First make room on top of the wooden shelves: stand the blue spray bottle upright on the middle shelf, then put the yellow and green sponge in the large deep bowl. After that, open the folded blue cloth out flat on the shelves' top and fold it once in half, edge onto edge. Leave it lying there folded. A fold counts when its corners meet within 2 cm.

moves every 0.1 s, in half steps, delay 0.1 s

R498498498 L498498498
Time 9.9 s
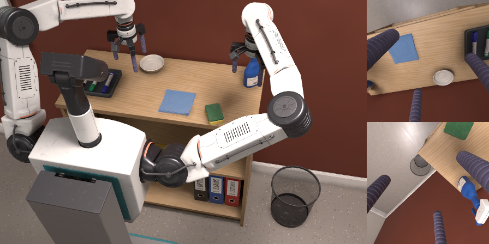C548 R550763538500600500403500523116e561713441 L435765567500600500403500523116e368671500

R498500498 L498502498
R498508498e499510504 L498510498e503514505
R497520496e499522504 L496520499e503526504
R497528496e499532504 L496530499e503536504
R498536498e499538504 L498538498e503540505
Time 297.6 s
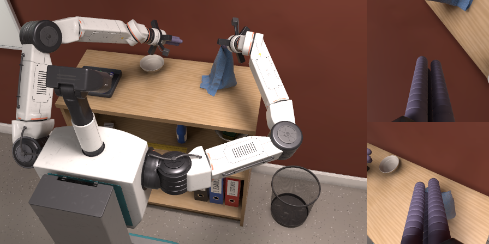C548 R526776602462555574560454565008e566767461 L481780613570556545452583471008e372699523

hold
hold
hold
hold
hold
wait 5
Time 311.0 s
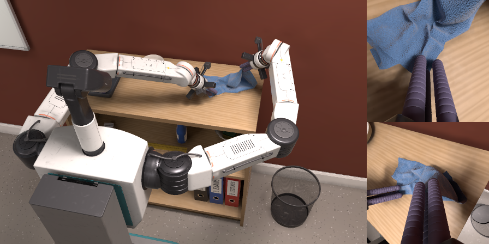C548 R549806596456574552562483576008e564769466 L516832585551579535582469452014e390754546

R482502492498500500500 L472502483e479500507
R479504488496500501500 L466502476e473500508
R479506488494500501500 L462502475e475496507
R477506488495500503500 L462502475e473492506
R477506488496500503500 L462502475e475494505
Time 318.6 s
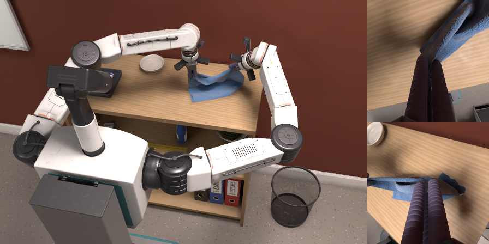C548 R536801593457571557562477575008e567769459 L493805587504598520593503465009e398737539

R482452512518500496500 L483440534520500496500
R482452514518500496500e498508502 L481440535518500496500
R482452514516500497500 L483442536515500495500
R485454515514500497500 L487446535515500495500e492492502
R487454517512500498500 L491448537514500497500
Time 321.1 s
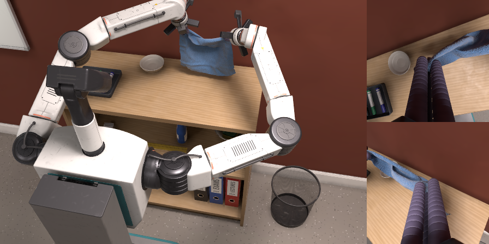C548 R529769605462553576560452564008e565765464 L487768614511585551594508467008e392722535

hold
hold
hold
hold
hold
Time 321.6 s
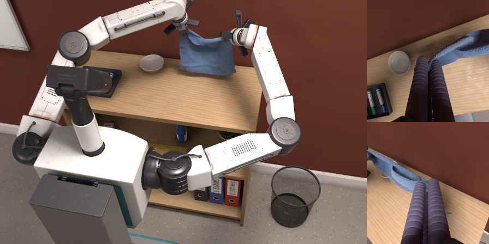C548 R529769605462553576560452564008e565765464 L487768614511585551594508467008e392722535

hold
hold
hold
hold
hold
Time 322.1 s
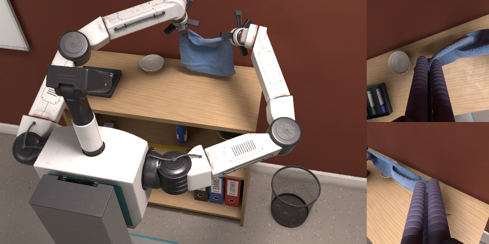C548 R529769605462553576560452564008e565765464 L487768614511585551594508467008e392722535

hold
hold
hold
hold
hold
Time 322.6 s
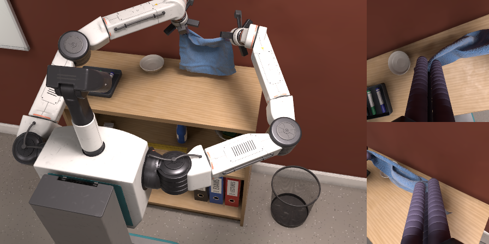C548 R529769605462553576560452564008e565765464 L487768614511585551594508467008e392722535

hold
hold
hold
hold
hold
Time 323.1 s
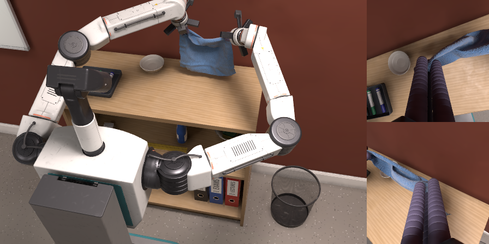C548 R529769605462553576560452564008e565765464 L487768614511585551594508467008e392722535

R499500506 L497500505502502500500e508518507
R499506515 L497504515506502499500
R501512526498498498500 L498512529510504500500
R503516534496498499500 L502516536512506499500
R504518538496500499500 L502518536514506499500
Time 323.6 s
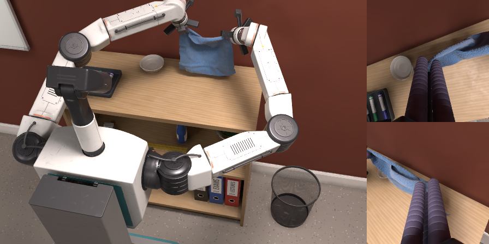C548 R529771610461555574559453566008e564765467 L487770619512582555593510465008e392724536

R503520532496500499500 L499520533514506499500
R499524515494500499500 L495524515
R495528497490500502500 L491528496500502500500
R492530479486500503500 L487532478496502501500
R489534466482500504500 L485536466492502502500e486514513
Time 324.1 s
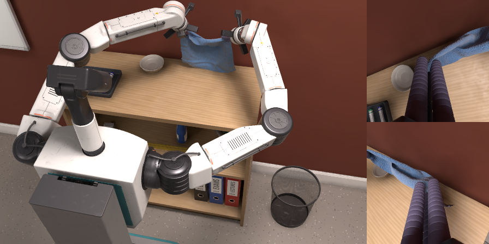C548 R530779615460560570559459569008e560765474 L487778624514579560592512462008e391727538

R485536460482500504500 L483538459488500502500
R485538458482500504500 L481540457486500503500
R486538454482500504500 L480542453485500505500
R483538450482500504500 L479542449485500505500
R483540448480498504500 L479540447484500503500e488512511
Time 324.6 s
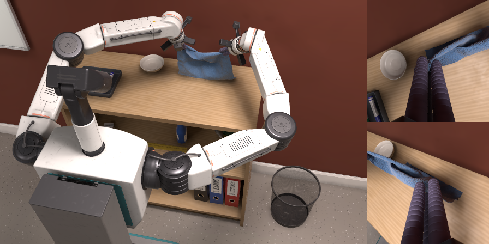C548 R527790603459569559561472574008e563766470 L483790612512585550591511460008e385727540

R483538448480498504500 L477540448482500504500e488516511
R483538448482500504500 L477544448482500504500e492514510
R483540448482500504500 L479542447485500505500e493512508
R485538448483500506500 L479540447485500505500
R483538448481498506500 L481540447482500504500
